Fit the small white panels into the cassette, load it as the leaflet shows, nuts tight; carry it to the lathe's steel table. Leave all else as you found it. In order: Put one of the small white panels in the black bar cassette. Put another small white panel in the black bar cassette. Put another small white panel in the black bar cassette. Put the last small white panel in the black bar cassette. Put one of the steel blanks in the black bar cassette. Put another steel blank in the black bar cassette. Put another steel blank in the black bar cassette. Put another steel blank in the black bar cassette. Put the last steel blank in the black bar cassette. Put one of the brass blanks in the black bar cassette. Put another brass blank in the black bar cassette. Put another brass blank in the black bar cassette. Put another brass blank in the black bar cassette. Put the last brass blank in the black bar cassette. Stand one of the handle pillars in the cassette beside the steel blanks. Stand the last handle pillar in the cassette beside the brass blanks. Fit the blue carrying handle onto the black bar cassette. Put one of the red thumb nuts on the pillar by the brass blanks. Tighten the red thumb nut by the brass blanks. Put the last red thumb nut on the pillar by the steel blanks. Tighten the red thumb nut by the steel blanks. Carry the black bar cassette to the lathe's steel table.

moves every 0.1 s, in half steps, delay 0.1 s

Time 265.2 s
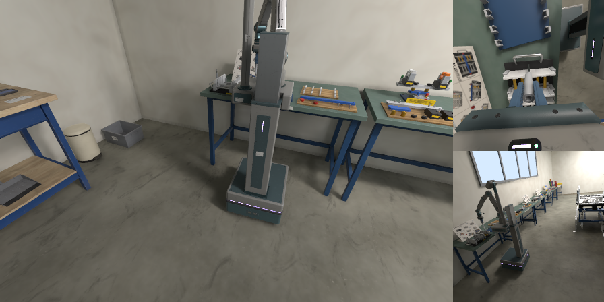C535 R556585671499600501461500408019e571466607

R498510502
R500510502
R500510500
R500512500
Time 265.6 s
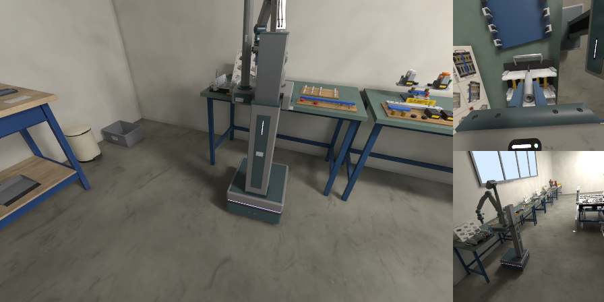C535 R556587671499600500461500408019e570466609

R500512500
R500512502
R500508502
hold
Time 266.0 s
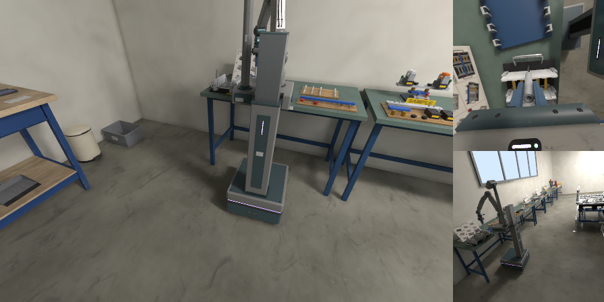C535 R556590671499600500461500408019e570467611

hold
R500524500
R498550498
R498570498
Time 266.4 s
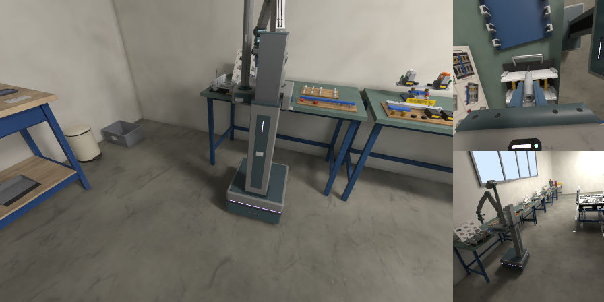C535 R556592671499600500461500408019e570468613

R500576496
R500582496
R500580498
R498566498
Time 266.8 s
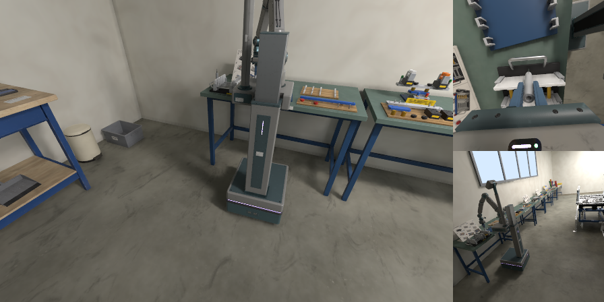C535 R556608670499600501461501408019e568473626

R498548500
R498534500
R496524498
R496514498
